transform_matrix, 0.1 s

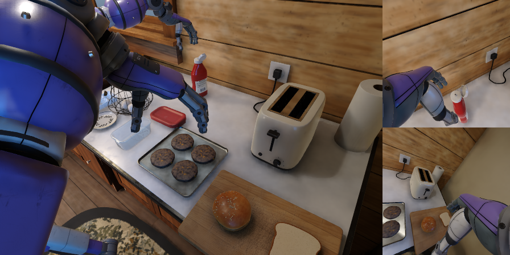R 456 5 367, 0 0 -100, 100 0 0, 96, tips 15 -12 123, 21 106 124, 4 106 125, -13 107 122. L 545 652 268, 18 -21 -96, -76 -65 0, 74, tips 15 -3 124, 21 -91 125, 4 -91 125, -12 -92 122. Camera 484 -301 613, 3 76 -65, 99 -10 -7
right matrix: 0.000 1.000 0.002 0.456 1.000 0.000 -0.001 0.005 -0.001 0.002 -1.000 0.367; gripper: 0.096; thumb: 0.015 -0.012 0.123; index: 0.021 0.106 0.124; middle: 0.004 0.106 0.125; ring: -0.013 0.107 0.122
left matrix: 0.627 -0.758 0.180 0.545 -0.728 -0.652 -0.214 0.652 0.279 0.003 -0.960 0.268; gripper: 0.074; thumb: 0.015 -0.003 0.124; index: 0.021 -0.091 0.125; middle: 0.004 -0.091 0.125; ring: -0.012 -0.092 0.122

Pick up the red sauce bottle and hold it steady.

right matrix: 0.000 1.000 0.001 0.456 1.000 0.000 0.000 0.005 0.000 0.001 -1.000 0.367
left matrix: 0.664 -0.717 0.212 0.565 -0.684 -0.697 -0.216 0.668 0.302 -0.001 -0.953 0.262; thumb: 0.015 -0.002 0.124; middle: 0.004 -0.092 0.125; ring: -0.013 -0.092 0.122
